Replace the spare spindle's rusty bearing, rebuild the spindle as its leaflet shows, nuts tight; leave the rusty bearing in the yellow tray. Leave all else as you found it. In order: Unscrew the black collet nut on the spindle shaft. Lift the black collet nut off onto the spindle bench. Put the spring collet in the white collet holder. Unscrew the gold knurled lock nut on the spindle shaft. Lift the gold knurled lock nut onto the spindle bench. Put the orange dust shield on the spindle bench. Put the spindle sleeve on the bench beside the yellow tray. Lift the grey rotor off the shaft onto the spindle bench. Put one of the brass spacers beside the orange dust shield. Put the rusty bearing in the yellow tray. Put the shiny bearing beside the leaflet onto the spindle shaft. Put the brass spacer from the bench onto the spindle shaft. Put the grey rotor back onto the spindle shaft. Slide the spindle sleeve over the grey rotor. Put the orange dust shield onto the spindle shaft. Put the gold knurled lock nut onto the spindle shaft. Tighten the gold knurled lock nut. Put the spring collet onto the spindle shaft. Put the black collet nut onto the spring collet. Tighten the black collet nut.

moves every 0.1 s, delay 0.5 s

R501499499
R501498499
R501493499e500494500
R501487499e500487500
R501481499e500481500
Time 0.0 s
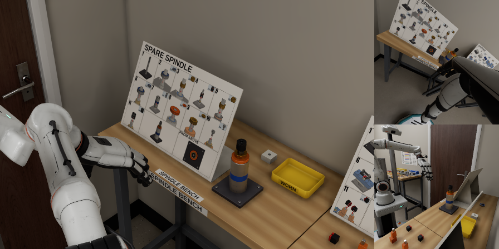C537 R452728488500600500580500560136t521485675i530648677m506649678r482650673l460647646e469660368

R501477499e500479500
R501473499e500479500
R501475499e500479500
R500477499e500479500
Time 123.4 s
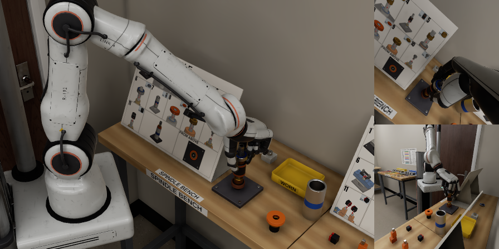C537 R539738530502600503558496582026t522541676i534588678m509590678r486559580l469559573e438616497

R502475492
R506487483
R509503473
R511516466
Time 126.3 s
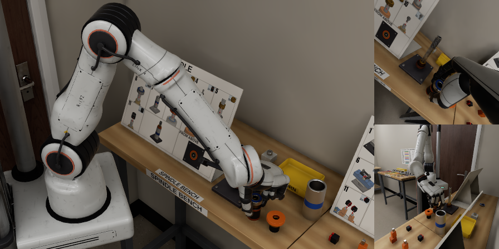C537 R548759504502600503558496582031t521539677i534590678m509591678r486560579l469559572e461622488

Ri500501500r500500504
Rr500500503l500500502
Rl500500502
Rr500500503l501500502
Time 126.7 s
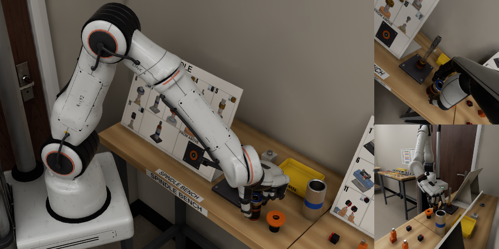C537 R548759504502600503558496582049t521531677i534602678m509601678r486557584l469557576e461622489

Rr500500503l501500502
Rr500500503l501500502
Rr500500503l500500503
R499498500
R500491500
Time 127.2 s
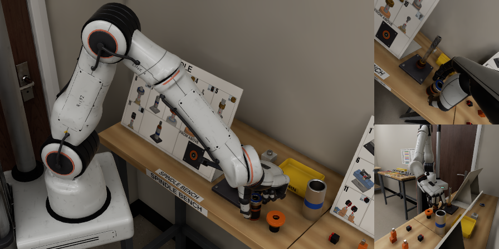C537 R548759504502600503558496582051t521530676i534603678m509602678r486557590l469556580e461622488

R500482500
R499474500
R499471501t500503500i500497500m500497500
R500474508t500505500i500495500m500495500
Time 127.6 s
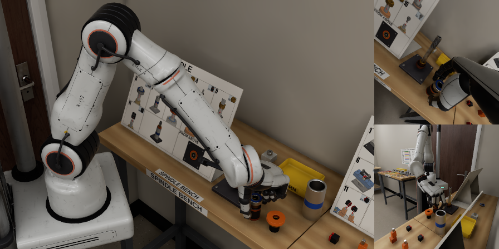C537 R548759504502600503558496582051t521530676i534603678m509602678r486557594l469556584e461622489

R501481517499500501500i500495500m500495500
R501490531499500502500t500504500m500497500
R500497541498500502500t500503500i500498500r500500499
R494504542t500501500
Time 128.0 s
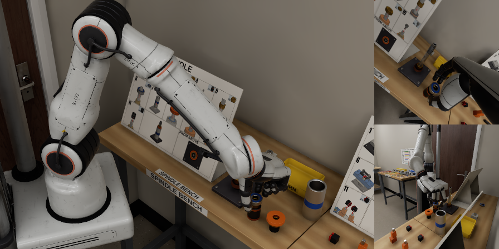C537 R548750504503600503558496582051t521530676i534603678m509602678r486557594l469556584e457621490

R487508535499500500500t500503499i500498499m500498499
R483511525500500500500t500501500i501500500m500499500
R482512517t500500501i500501500
R484516511t500499501m500501501
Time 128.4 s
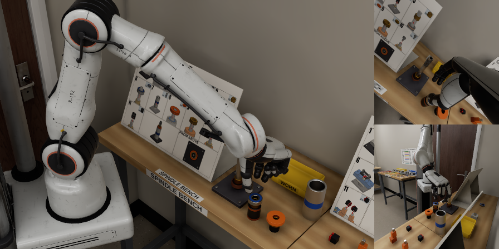C537 R548744516501600501558499581040t521536677i534597678m509597678r486557594l469556584e451619494

R489518506
R495516503
R498512501
R499505500
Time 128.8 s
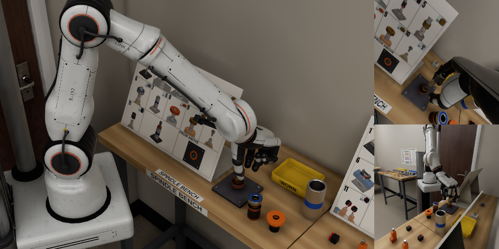C537 R541748528500600499558501581037t522537677i534596678m509596678r486557593l469556584e448618497

R499501499
hold
Rt500504500i500498501m500496500
Rt500506500i500496501m500494500
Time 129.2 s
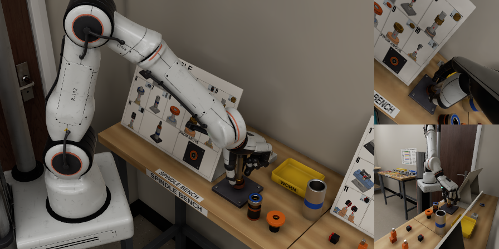C537 R539755530500600500558500582038t522537677i534597678m509597678r486557593l469556584e451619497

Rt500506500i500495500m500494500
Rt500505500i500493500m500494500
Rt500505500i500493500m500494500
Rt500505500i500493500m500494500
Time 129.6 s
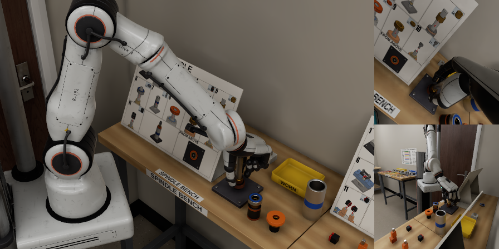C537 R539756530500600500558500581037t522538677i534596678m509596678r486557593l469556584e451619497

Rt500500499i500493499m500494499
Ri500493499m500498499
Rt500506498i500497499m500498499
Rt501515497i499497499m500496498r500500497l501500498
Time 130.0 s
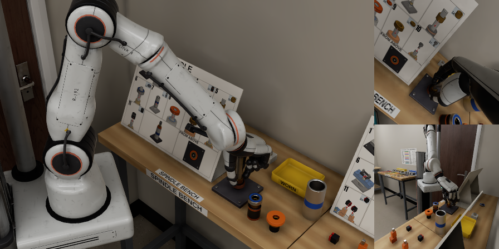C537 R539756530500600500558500582022t522544677i534589679m509587678r486557593l469556584e451619497

Rt501517496i499496498m500494498r500500496l501501496
Ri499495498r500500496
Ri499494498m499493497r500500496l501501496
Rr500500496l501501497
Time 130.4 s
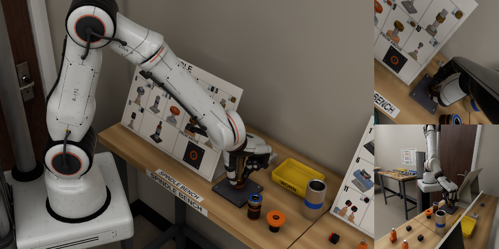C537 R539756530500600500558500582018t522544677i534583678m509584678r486557593l469556584e451619497

Rt501515496i498494498r500501496l500501497
Rr500501496l500500497
Rt500516496r499501496l500501497
R500498500t500517495i499493498m500492497r499501496l500501497
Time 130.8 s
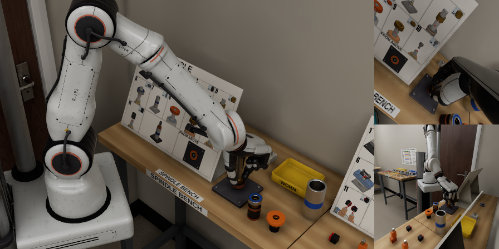C537 R539756530500600500558500581015t522547677i534583678m509584678r486557589l470557580e451619497

R500488500t500518494i499492497l500501497
R500476500r500502498
R500463500r500502498
R500455500
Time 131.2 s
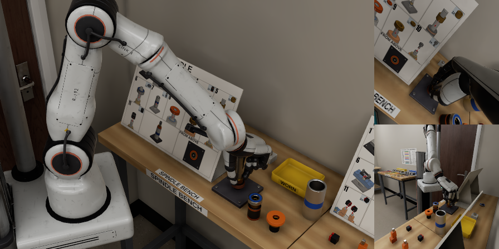C537 R539756530500600500558500582015t522547677i533583678m508583678r486558583l470558576e451619497

R500450500
R501449500
R501452500
R501456499
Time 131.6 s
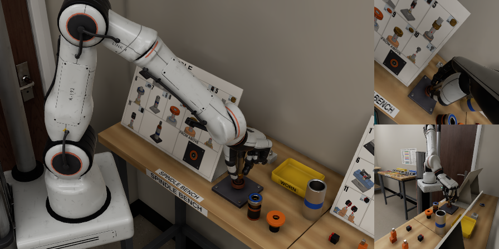C537 R539747530500600500558500582014t522547676i534583677m508583678r486560580l469559573e444617497

R505465492
R510476483
R517488470
R522499460
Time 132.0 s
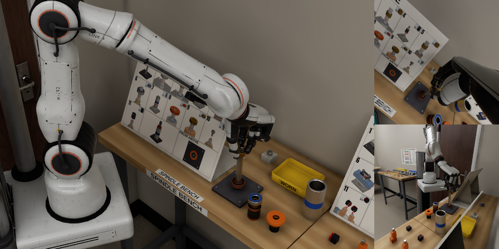C537 R539726530501600500558499582014t522547676i534583677m508583678r486560580l469559573e431616497

R524509456
R523516457
R522524459
R520530463
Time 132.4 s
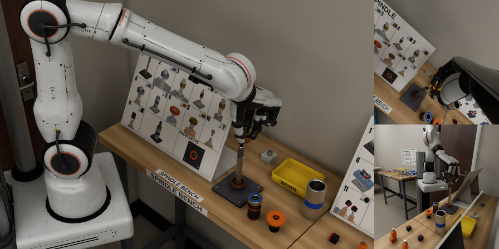C537 R542715525501600500558499582014t522548676i534583678m508583678r486560580l469559573e429616497

R517537468
R513541475t499517495m500491496r499501499
R509541483
R505538489
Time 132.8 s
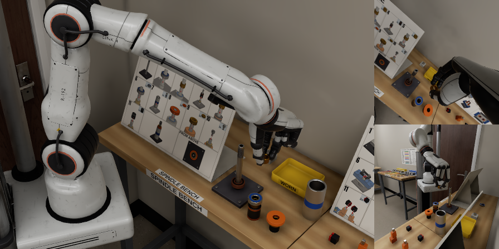C537 R554721505500600501558499582014t522548676i534583678m508583678r486560580l469559573e446618493

R501529495
R499517499
R499507501
hold
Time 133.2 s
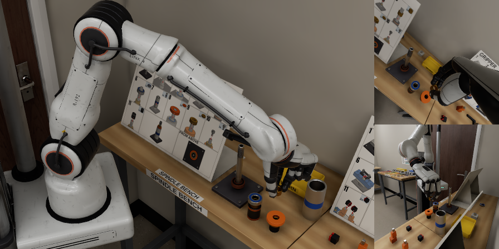C537 R561738493499600501558500582014t522548676i534583678m509583678r485560579l469559572e461622487

hold
R499499500
R499500500
R498504500
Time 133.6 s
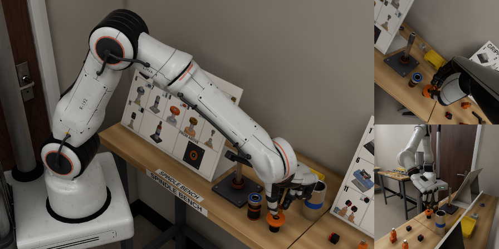C537 R562748492500600500558500582014t522547676i534583678m509583678r485560579l469559572e466625486

R498509499
R498511499
R498510500t499513497i499494499m500493497
R498506500t500504499i500498500m500498499
R499502500t500499500i500501500m500501500l500500501
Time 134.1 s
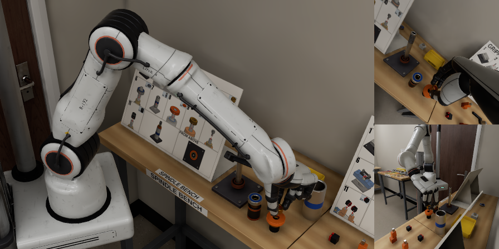C537 R562748492500600500558500582014t522547676i534583678m509583678r485560579l469559572e466625486

Rm500501500l500500501
Rt500499500i500502500m500502500l501500500
Rt500498500i500503500m500502500l501500500
Rt500495500i500507500m500507500r500499502l501499501
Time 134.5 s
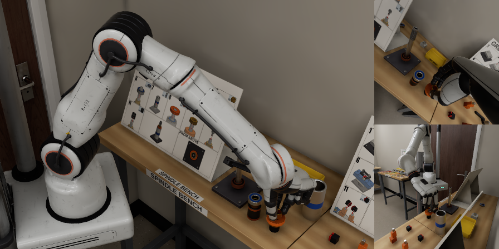C537 R561753492500600500558500582015t522547677i534583678m509584678r485560579l469559572e468626485

Rt499491500i499510500m500510500l500499502
Rt499494500r500498508l501497507
Rm500504500r500498506l501499505
Rl501499503
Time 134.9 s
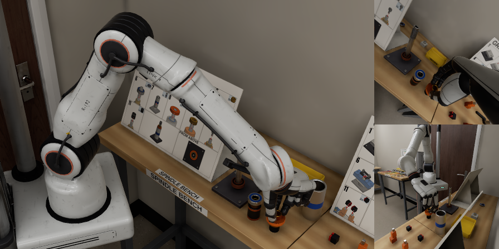C537 R561753492500600500558500582019t522545677i534585678m509586678r485561579l469559573e468626485

Rr500500503l501500502
Rr500500503l500500502
Rr500500503l500500502
Rr500500503l500500502
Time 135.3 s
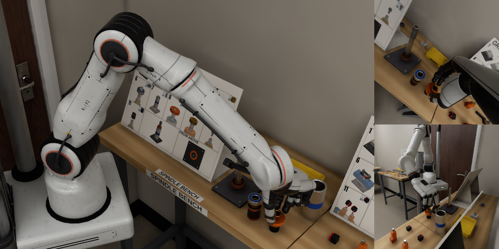C537 R561753492500600500558500582037t521537677i534595678m509596678r485558585l469557578e468626485

Rr500500503l501500502
Rr500500503l501500502
R499498500t500498500i500502500m500502500
R499492500t500492500i500508500m500507500l501499501
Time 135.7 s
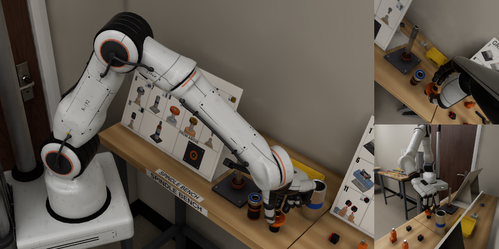C537 R561753492500600500558500582037t521537677i533596678m509596678r486558590l469556581e468626485

R499483500t500493500l501499501
R499470502502500502500
R498461505504500504500
R497463511505500505500
R494472518505500505500
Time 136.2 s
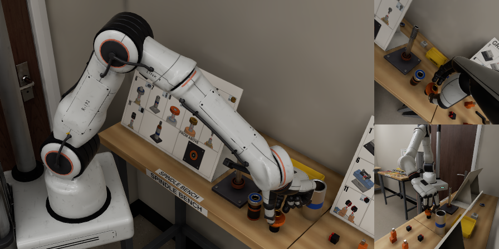C537 R561753492500600500558500582038t521537677i533596678m509597678r486558593l469556583e468626485

R491485528504500505500
R488498535504500505500
R485512538505500506500
R485522537506500506500
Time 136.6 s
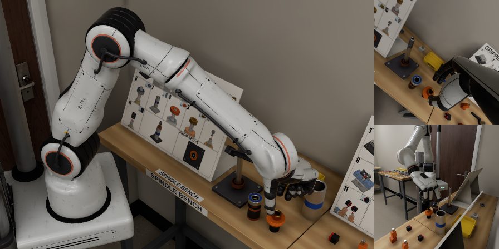C537 R561739493497600503558499582052t521530677i533603678m509603678r486558593l470555584e462623487

R484528534506500505500
R484531532506500505500
R484530525506501504500
R485527519505501503500
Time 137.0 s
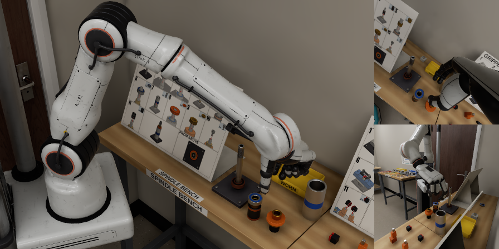C537 R557734504491599508558499582052t521530677i533603678m509603678r486558593l470555584e460622489

R483518515503500502500
R482511514
R485509510
R489512507
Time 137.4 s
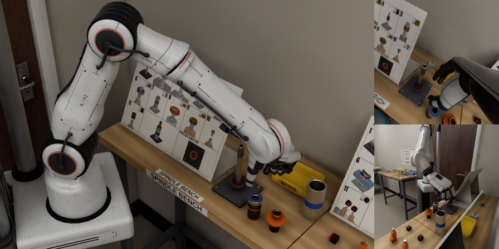C537 R549745520482597516558498582052t521530677i533604678m509603678r486558593l470555584e464623491

R494513504
R498511501
R499506499
hold
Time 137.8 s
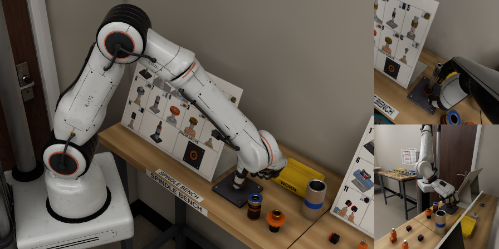C537 R541755528478595520558496581052t521530677i534604678m509603678r486558593l470555584e467624493

hold
Rt500506500i500497500m500496500
Rt500508500i500495500m500494500
Ri500495500m500494500
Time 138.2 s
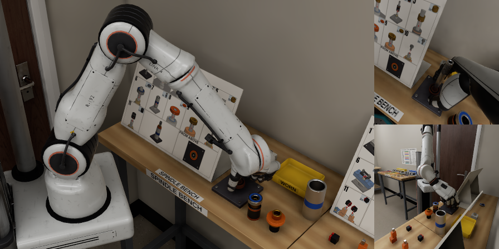C537 R539760530478595520558496581052t521530677i533604678m509603678r486558593l470555584e469625493

Rt500505500i500495500m500494500
Rt500505500i500495500m500494500
Rt500499500i500495500m500494500
Ri500495500m500494500
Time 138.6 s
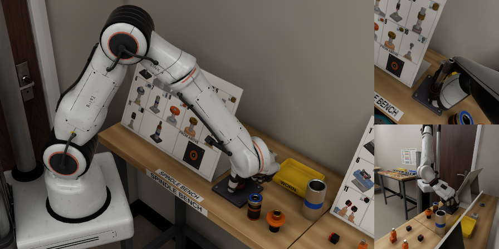C537 R539760530478595520558496581044t521535677i533601678m509600678r486558593l470555584e469626493

Ri500495500m500499499
Ri500494500
Rt500505499i500499499m500496498
Rt501511498i499497499m500492498r500500497l500501498
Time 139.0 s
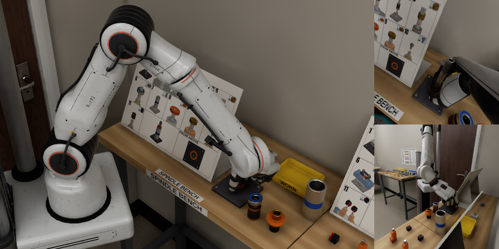C537 R539760530478595520558496581035t521538677i533595678m509593679r486558593l470555584e469626493

Rt501515497i499495498m500491498r500500496l501500496
Rr500500496l501501496
Ri499494498r500500496l501501496
Rr500501496l501501496
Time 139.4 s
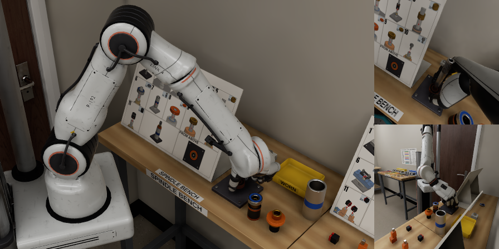C537 R539760530478595520558496581034t521536677i534591679m509592678r486558593l470555584e469626493

Rr500501496
Rr500501496l500501497
R499498500
R499488500r500501496l500501497
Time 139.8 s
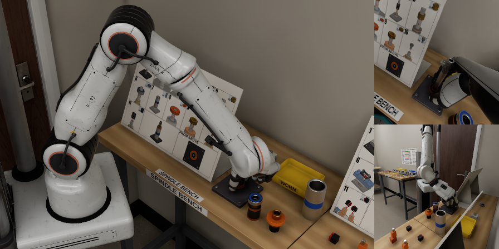C537 R539760530478595520558496581031t522538677i534591678m509591678r486557589l470557580e469626493

R499475500
R499461499t501515497m500491497r500501497l500501498
R499452499t501514497m500492497r499502498l500501498
R499448500t501516496i499493498m500491496
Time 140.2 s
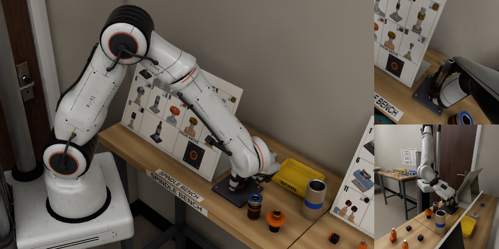C537 R539760530478596520558496581031t522538677i533591678m509591679r486558584l470558576e469626493

R499448500t501517495m499490496r499502499
R499447500t501518495i499492498
R501449500500499501500
R507456501500494500500
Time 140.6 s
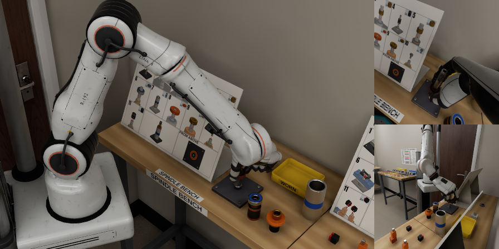C537 R539748530479596520558496581031t522538677i533591678m509591679r486559581l469559573e462622493

R517464503500489499500
R532475506500485498500
R543487508500483498500
R550502510500482498500
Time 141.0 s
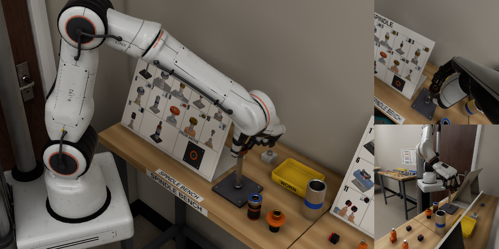C537 R539722530479596520558496581030t522538676i534590678m508590678r485561580l469559572e446618495

R550514510500482498500
R546525509500482497500
R540533508500482496500
R534540507500483496500
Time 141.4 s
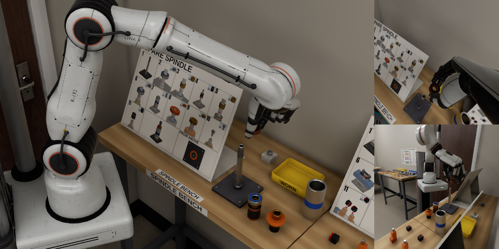C537 R549711532479597516543495590030t522538676i534590678m508590678r485561580l469559572e452619495

R527545506500483496500
R520548504500483496500
R514550503500483496500
R508545502500485496500
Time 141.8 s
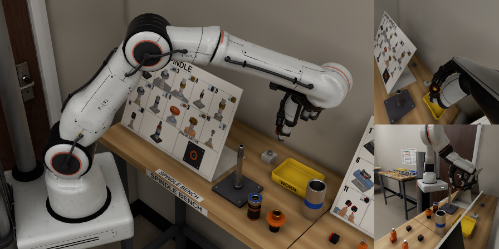C537 R572720536479597508513495599030t522538676i534590678m508590678r485561580l469559572e486636497

R503537501500488497500
R501524501500491497500t500518496
R500514501500495498500
R499505500500498499500
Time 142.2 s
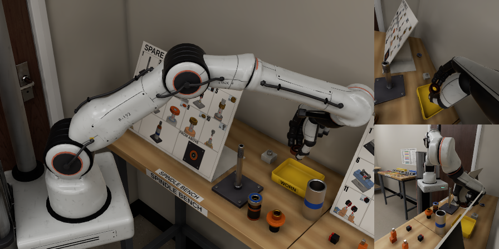C537 R581738538482598503489495599030t522538676i534590678m508590678r485561580l469559572e499651499

hold
hold
R500501499501498498500
R501503499501496497500
